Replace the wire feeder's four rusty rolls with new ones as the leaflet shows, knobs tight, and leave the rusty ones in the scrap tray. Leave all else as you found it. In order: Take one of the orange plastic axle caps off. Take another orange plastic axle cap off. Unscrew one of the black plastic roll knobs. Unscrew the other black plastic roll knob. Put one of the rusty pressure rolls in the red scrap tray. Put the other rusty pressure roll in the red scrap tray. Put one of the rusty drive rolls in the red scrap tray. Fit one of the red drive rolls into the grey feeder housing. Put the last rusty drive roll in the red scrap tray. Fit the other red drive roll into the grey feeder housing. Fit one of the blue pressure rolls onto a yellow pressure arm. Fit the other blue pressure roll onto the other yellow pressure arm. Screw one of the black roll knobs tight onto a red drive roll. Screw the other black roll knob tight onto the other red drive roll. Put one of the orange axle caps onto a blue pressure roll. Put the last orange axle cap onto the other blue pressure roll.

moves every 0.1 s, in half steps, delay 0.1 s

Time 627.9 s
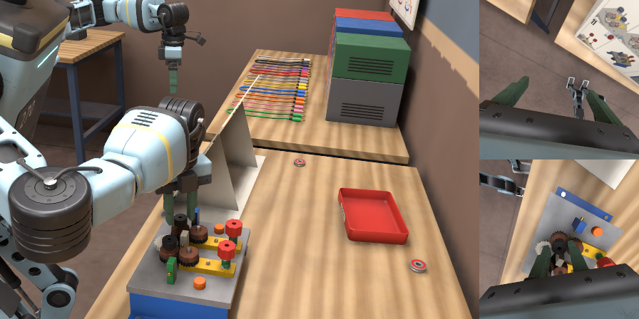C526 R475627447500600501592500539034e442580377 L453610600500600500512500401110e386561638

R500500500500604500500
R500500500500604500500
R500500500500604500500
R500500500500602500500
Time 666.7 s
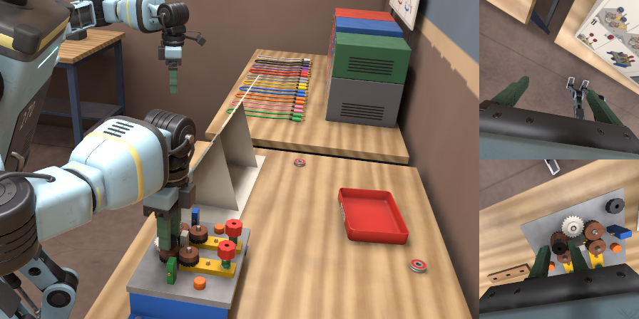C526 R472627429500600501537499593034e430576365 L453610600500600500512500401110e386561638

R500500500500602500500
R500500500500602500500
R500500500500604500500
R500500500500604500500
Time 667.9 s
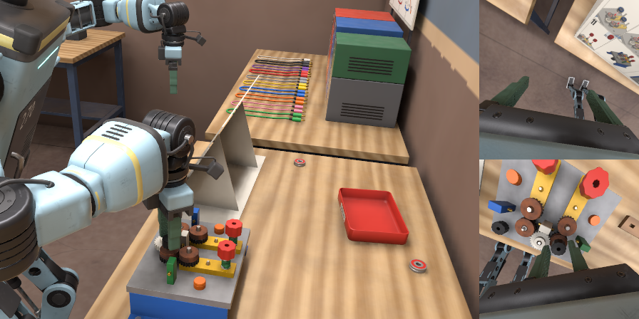C526 R472627429500600501541500409034e430578365 L453610600500600500512500401110e386561638

R500500500500604500500
R500500500500602500500
R500500500500604500500
R500500500500604500500e500500500
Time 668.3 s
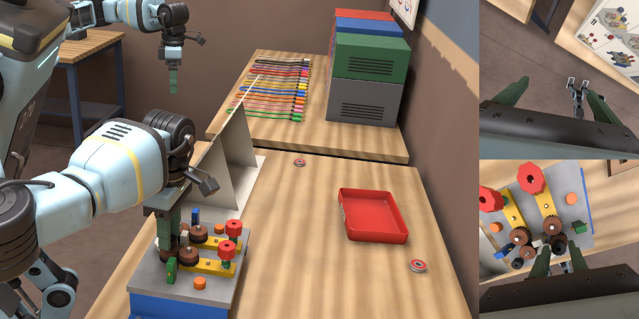C526 R472627429500600500464501407034e430579365 L453610600500600500512500401110e386561638

R500500500500604500500
R500500500500604500500
R500502500500600500500
R502500500500568500500
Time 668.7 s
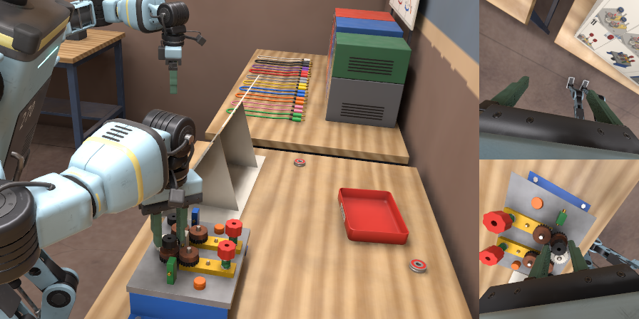C526 R472627429500600500409500460034e430579366 L453610600500600500512500401110e386561638

R500500500
hold
R500500500500500498500
hold
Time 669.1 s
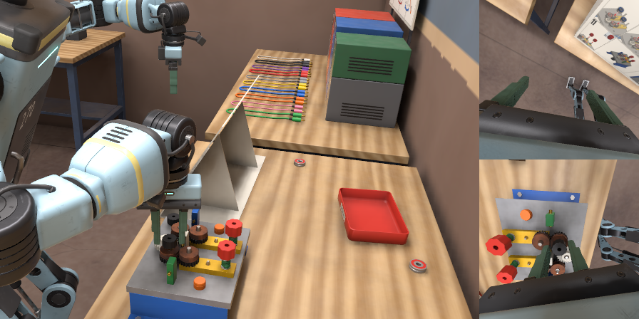C526 R472627429500600501401500489034e430580366 L453610600500600500512500401110e386561638

R500500500500500500500
R500500500500500502466
hold
hold
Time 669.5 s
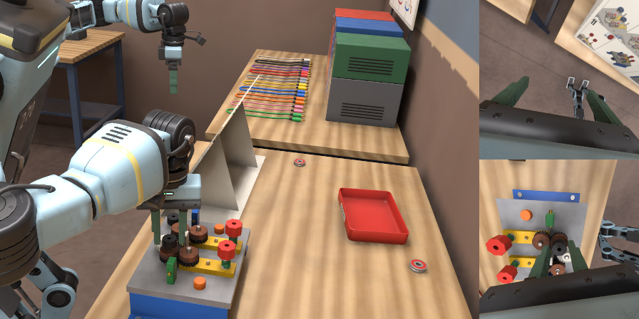C526 R472627429500600501401500489027e430580366 L453610600500600500512500401110e386561638

hold
R500498500500496500500
R500498500500464498500
R500498500500424500500e499490496
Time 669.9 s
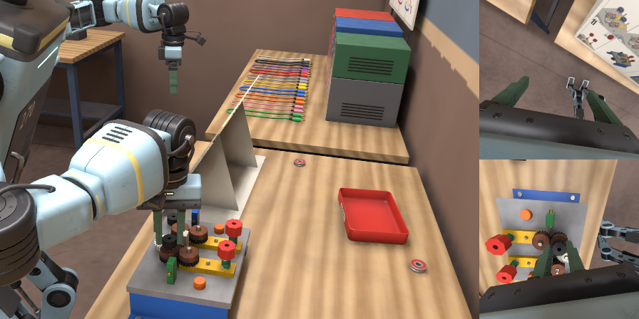C526 R472627429500600501401500485027e430580366 L453610600500600500512500401110e386561638

R500498500500402500500
R500498500500398498500
R500498500500396500500
R500498500500396500500
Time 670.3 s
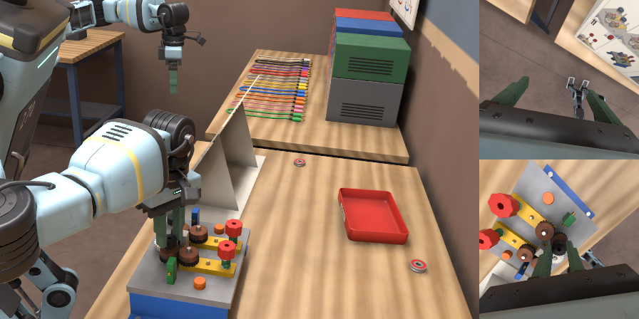C526 R472627429500600500436501423027e430579365 L453610600500600500512500401110e386561638

R500498500500396500500
R500498500500396500500e499490496
R500498500500396500500
R498498500500396500500
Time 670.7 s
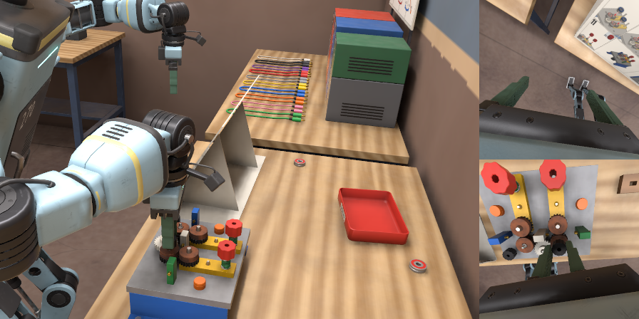C526 R472627429501600501509500400027e430578365 L453610600500600500512500401110e386561638

R498498500500398500500
R500498498500396500500
R500498498500396500500
R500498498500396500500e502492502
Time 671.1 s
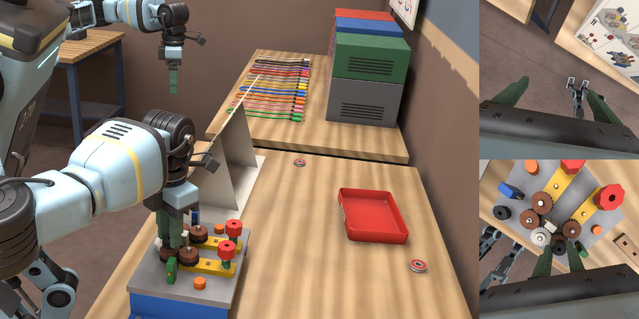C526 R472627429501600501577500436027e430578365 L453610600500600500512500401110e386561638

R500498498498398500500
R500498498498396500500
R500498498500396500500
R500498498500396500500
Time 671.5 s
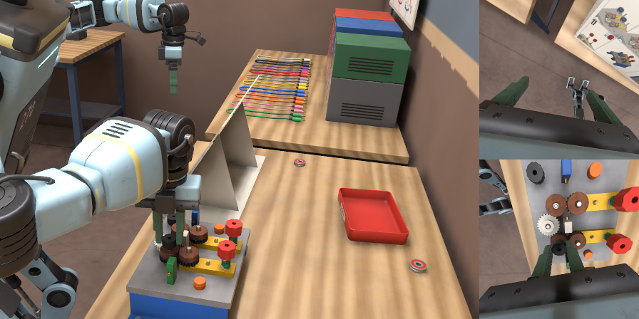C526 R472627430501600501600499509027e430577365 L453610600500600500512500401110e386561638

R500498498498396500500e502492500
R500498498498396498500
R500498498500396498500
R500498498498396500500
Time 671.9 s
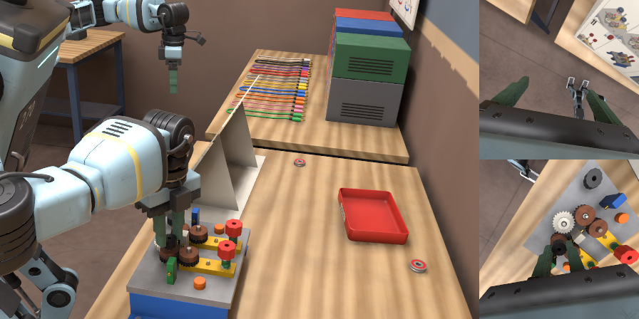C526 R472627430501600501564499577027e430576365 L453610600500600500512500401110e386561638

R500498498498398500500
R500498498500398500500
R500498498500396500500e502492500
R500498498498396498500
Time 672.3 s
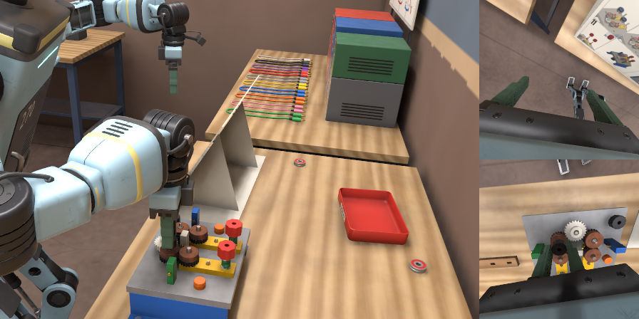C526 R472627429500600501492499600027e430576365 L453610600500600500512500401110e386561638

R500498498498396498500
R500498500500400500500
R500498500498432500500
R500498500498472500500
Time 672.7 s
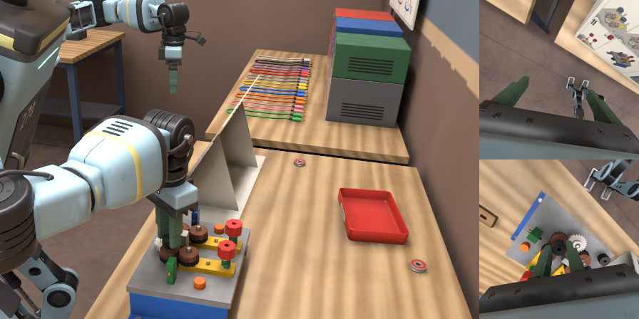C526 R472627429501600501427500568027e430575364 L453610600500600500512500401110e386561638

R500498500500494500500
hold
R500498500500500500510
R500498500500500500507
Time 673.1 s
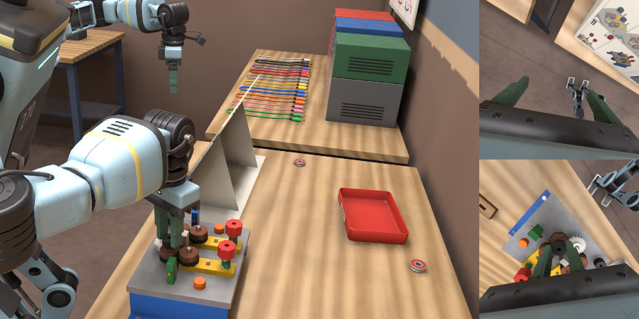C526 R472627429500600501423500564026e430575365 L453610600500600500512500401110e386561638

hold
hold
R500500500500504500500
R500500500500536500500
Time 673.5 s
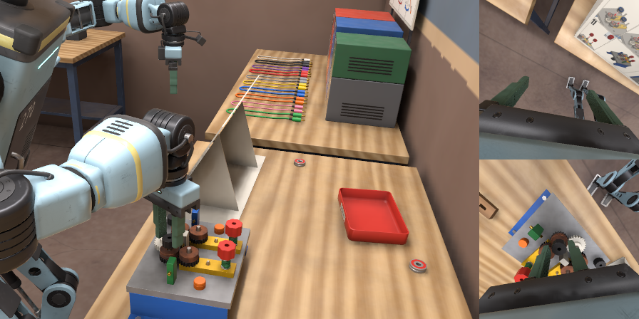C526 R472627429500600501423500564033e430575365 L453610600500600500512500401110e386561638

R500500500500576500500e500496500
R500500500500598500500
R500500500500604500500
R500502500500604500500
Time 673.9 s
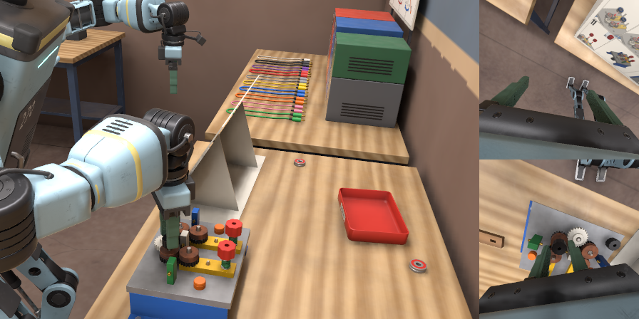C526 R472627429501600501470499595034e430574365 L453610600500600500512500401110e386561638

R500500500500604500500
R500500500500604500500
R500500500500604500500e500498500
R500500500500604500500
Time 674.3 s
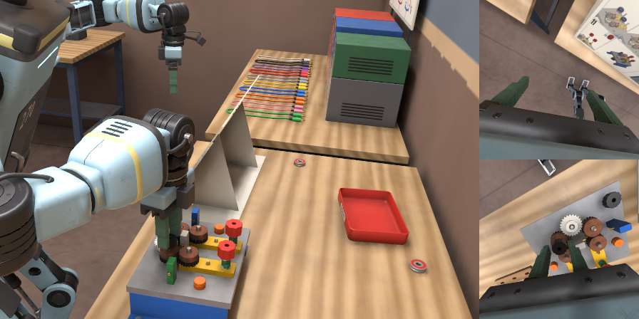C526 R472627429501600501546499589034e430576365 L453610600500600500512500401110e386561638

R500500500500602500500
R498502500500602500500
R500500500500604500500
R500500500500604500500e500500498
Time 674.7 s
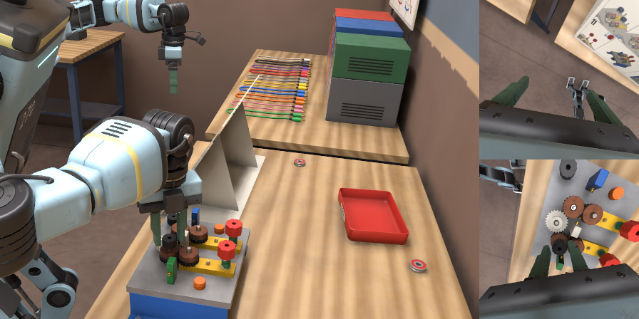C526 R472627429501600500595499531034e430576365 L453610600500600500512500401110e386561638

R500500500502604500500
R500500500502604500500
R500500500500604500500
R500500500500604500500e502500502
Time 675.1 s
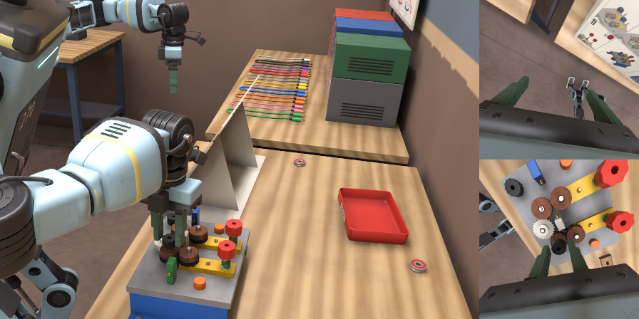C526 R472627429501600501589500454034e429577365 L453610600500600500512500401110e386561638

R500500500500604500500
R500500500500604500500
R500500500502604500500
R500502500502604500500
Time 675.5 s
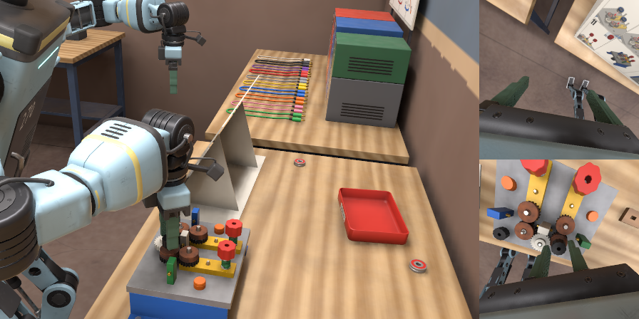C526 R472627429501600500530500405034e430578365 L453610600500600500512500401110e386561638

R500500500500604500500e500498500
R500500500500604500500
R500500500500602500500
R500502500502602500500
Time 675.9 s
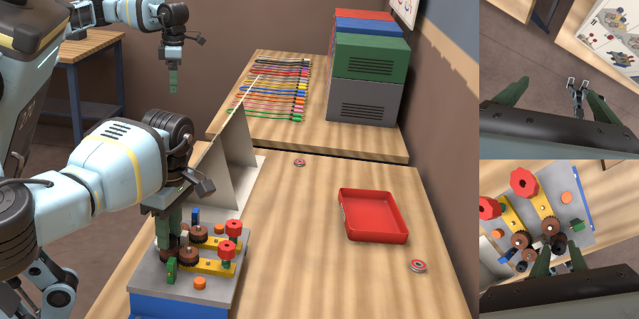C526 R472627429501600500454501411034e429578365 L453610600500600500512500401110e386561638

R500500500502604500500
R500500500500604500500e500500500
R500500500500600500500
R500500500500568500500
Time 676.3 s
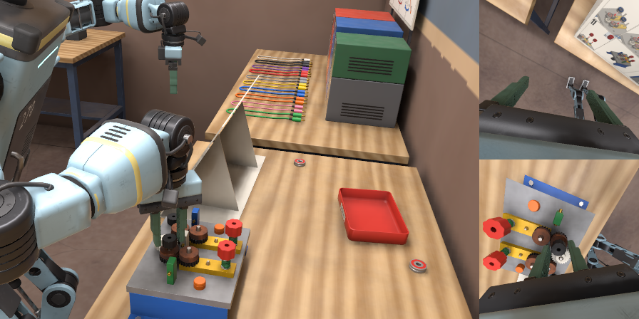C526 R472627429501600500405501469034e429579365 L453610600500600500512500401110e386561638

R500500500500528500500
hold
hold
R500500500500498500466
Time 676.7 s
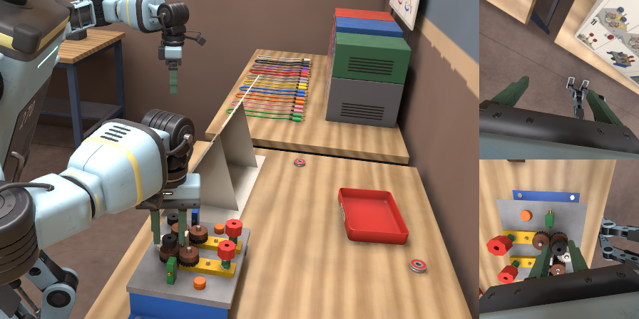C526 R472627429501600500401501490033e429579365 L453610600500600500512500401110e386561638

hold
hold
hold
hold
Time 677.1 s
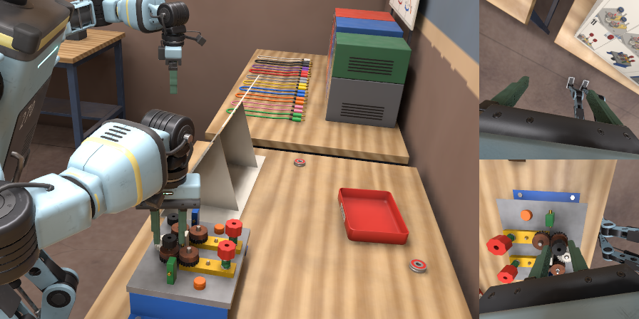C526 R472627429501600500401501489033e429579365 L453610600500600500512500401110e386561638

hold
R498500500500498500500
R500500500500466500500
R500500500500424502500
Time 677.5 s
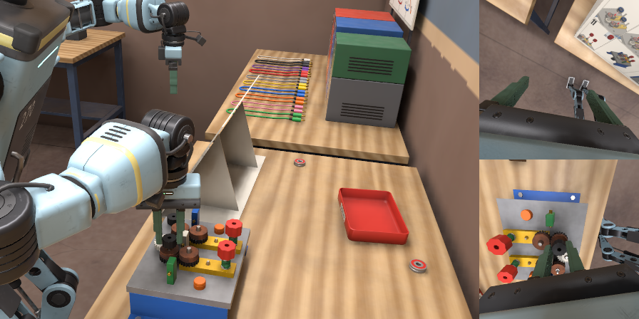C526 R472627429501600500401501486026e429579365 L453610600500600500512500401110e386561638

R500500500500400500500
R500500500500396500500
R500500500500396502500e502492500
R500500500500396502500
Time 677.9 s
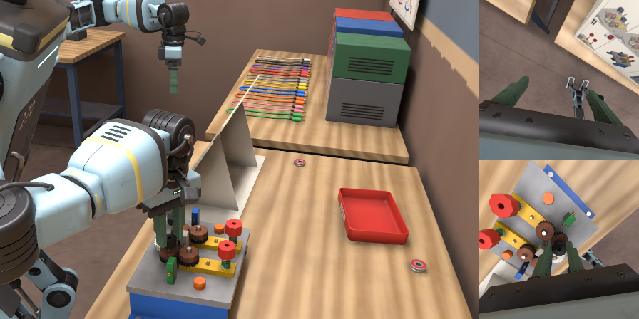C526 R472627429501600501436501423026e429579365 L453610600500600500512500401110e386561638

R500500500500396500500
R500500500500396500500
R500500500500398500500
R500500500500396500500e504492501
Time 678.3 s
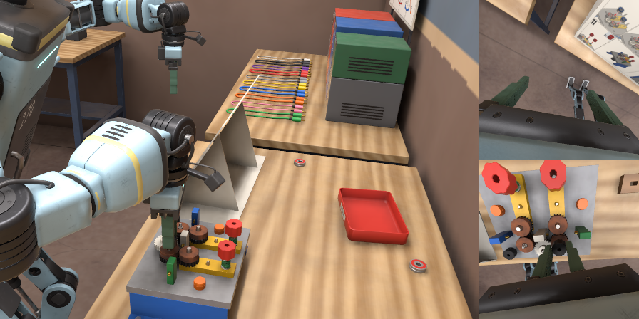C526 R472627429500600501509501400026e429578365 L453610600500600500512500401110e386561638

R500500500500396500500
R500500500500396500500
R500500500500396500500
R500500500500398500500
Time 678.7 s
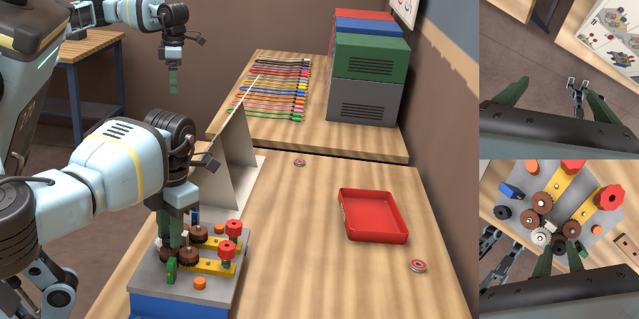C526 R472627430500600501577501436026e430577365 L453610600500600500512500401110e386561638

R500500500500396500500
R500500500500396500500e500492498
R500500500500396498500
R500500500500394498500
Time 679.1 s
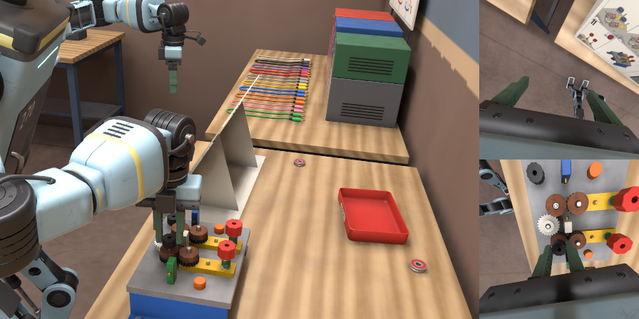C526 R472627430500600501600500508026e430577365 L453610600500600500512500401110e386561638

R500500500500396500500
R500500500500396500500
R500500500500396500500
R500500500500396500500e499490496
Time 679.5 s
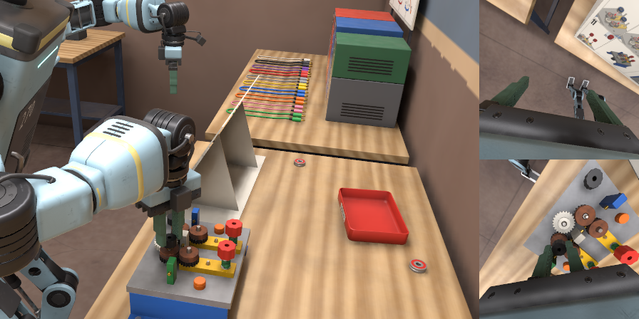C526 R472627430500600500564500577026e430576365 L453610600500600500512500401110e386561638

R500500500500396500500
R500500500500398500500
R500500500502396500500
R500500500502396500500
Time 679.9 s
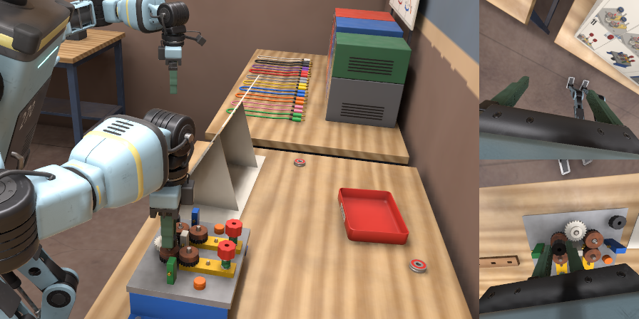C526 R472627429500600500492500600026e430575365 L453610600500600500512500401110e386561638

R500500500500396500500
R500500500500398500500
R500500500500432500500
R500500500500472500500
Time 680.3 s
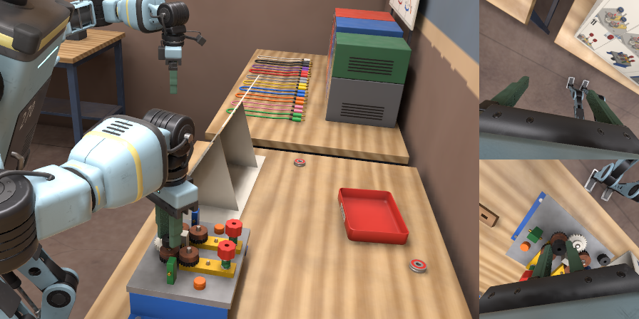C526 R472627429501600500426500568026e430575365 L453610600500600500512500401110e386561638

hold
hold
R500500500500502500510
R500500500500500500508
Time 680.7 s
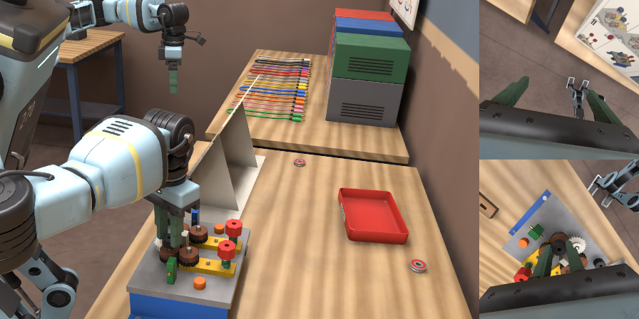C526 R472627429501600500423500563026e430575365 L453610600500600500512500401110e386561638

R500500500500502500500
R500500500500536500500e500494498
R500500500500578500500
R500500500500598500500
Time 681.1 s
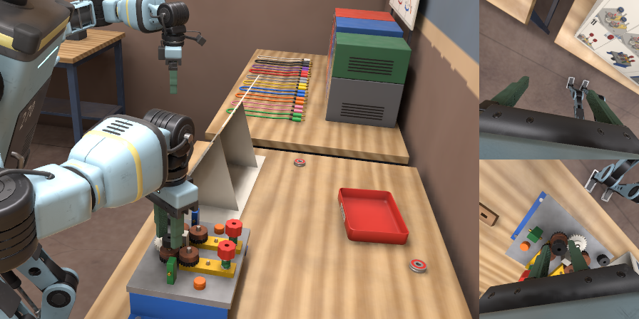C526 R472627429501600500436500577034e430575365 L453610600500600500512500401110e386561638

R500500500500602500500
R500500500500604500500
R500500500500604500500e500498500
R500500502500604500500
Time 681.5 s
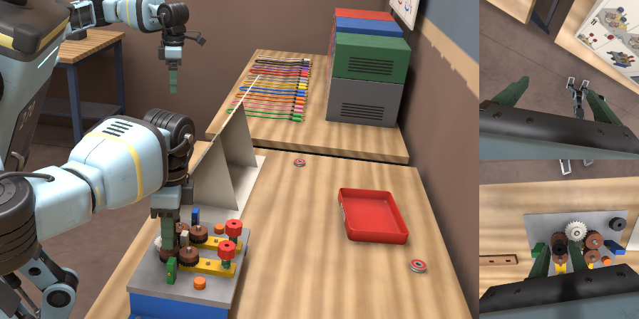C526 R472627429500600501508499600034e430576365 L453610600500600500512500401110e386561638

R500498500500604500500
R500500500500602500500
R500500500500602500500
R500500500500604500500
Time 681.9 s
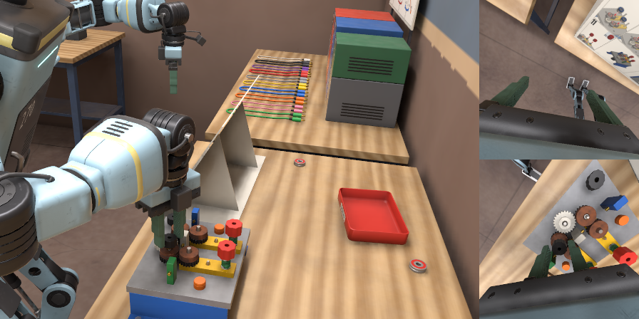C526 R472627429500600501576499565034e430576365 L453610600500600500512500401110e386561638

R500500500500604500500e500498498
R500500500500604500500
R500500500500604500500
R500500502500602500500
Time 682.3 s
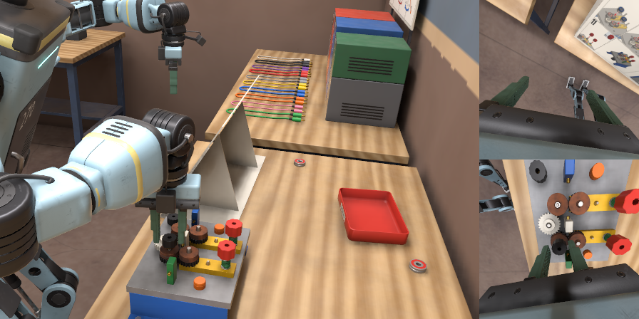C526 R472627429500600501600500493034e430576365 L453610600500600500512500401110e386561638

R500500500500604500500
R500500500500604500500e500498500
R500502500500604500500
R500500500500604500500
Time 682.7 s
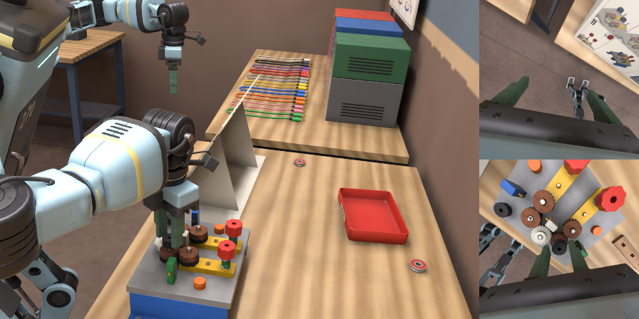C526 R472627429500600501565500424034e430577365 L453610600500600500512500401110e386561638

R500500500500602500500
R500500500500602500500
R500500500500604500500e500498500
R500500500500604500500
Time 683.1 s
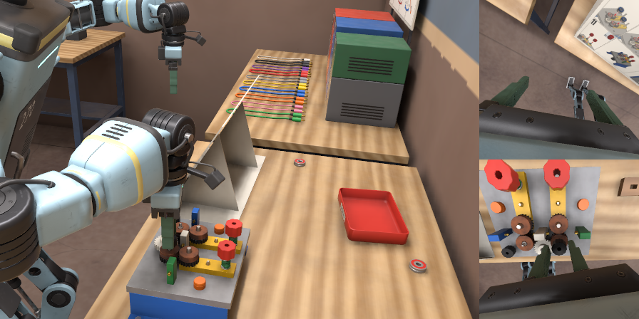C526 R472627429500600500493500400034e430578365 L453610600500600500512500401110e386561638

R500500500500604500500
R500500500500604500500
R500500500500602500500
R500500500500604500500
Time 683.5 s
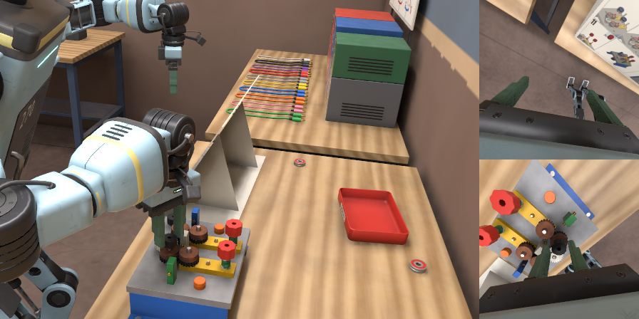C526 R472627429500600500425500434034e430579366 L453610600500600500512500401110e386561638

R500500500500600500500e500498498
R500500500500568500500
R500500500500528500500
hold
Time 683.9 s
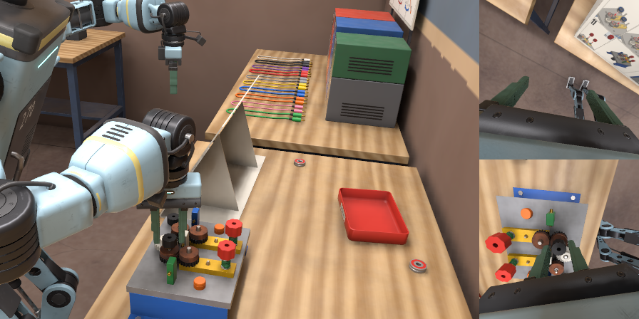C526 R472627429500600501401500488034e430579366 L453610600500600500512500401110e386561638

hold
R500500500500498500466
hold
hold
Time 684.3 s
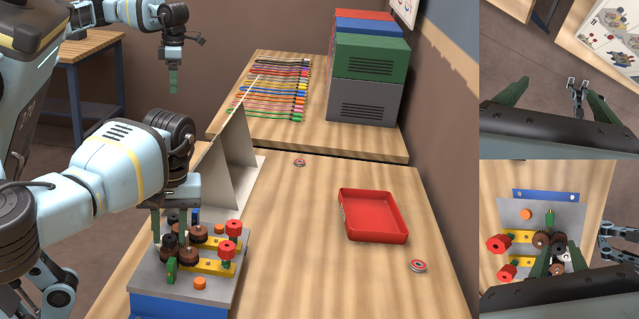C526 R472627429500600501401500488028e430579366 L453610600500600500512500401110e386561638

hold
R500500500500498500500
R500500500500466500500
R500500500500424500500
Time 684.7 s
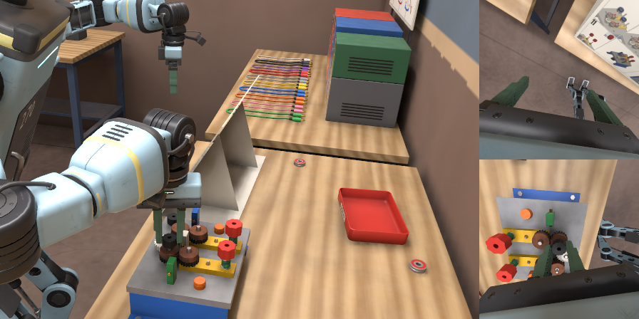C526 R472627429500600501401500484026e430579366 L453610600500600500512500401110e386561638

R500500498500402500500
R500500498500396500500
R500500498500396500500
R500500498502398500500e500488498
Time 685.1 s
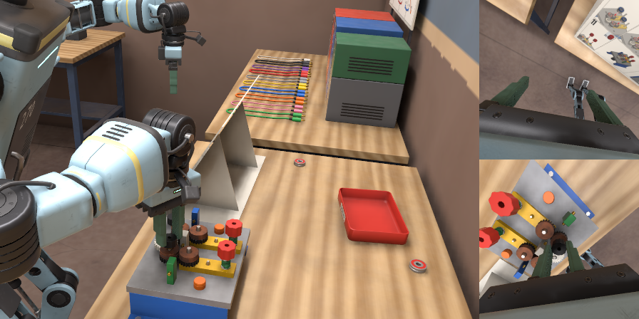C526 R472627429500600500437500422026e430579366 L453610600500600500512500401110e386561638

R500500498500396500500
R500500498500396500500
R500500498500396500500
R500500498500398500500
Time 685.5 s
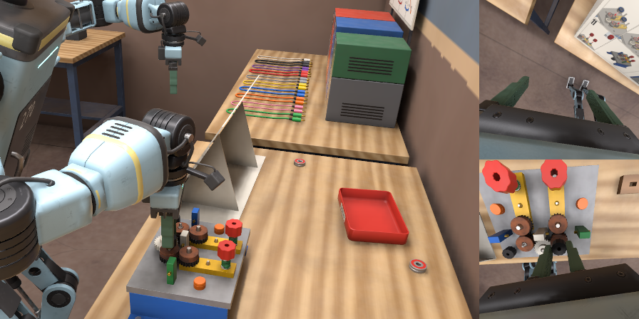C526 R472627429500600500510500400026e430578365 L453610600500600500512500401110e386561638

R500500498500396500500
R500500498500396500500
R500500498500396500500
R500500498500396500500e500490498
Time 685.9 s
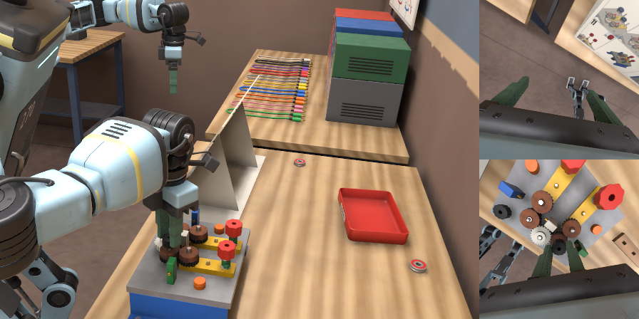C526 R472627429501600501577500436026e430578365 L453610600500600500512500401110e386561638

R500500498500396500500
R500500498500396502500
R500500498500396502500
R500500498500396500500
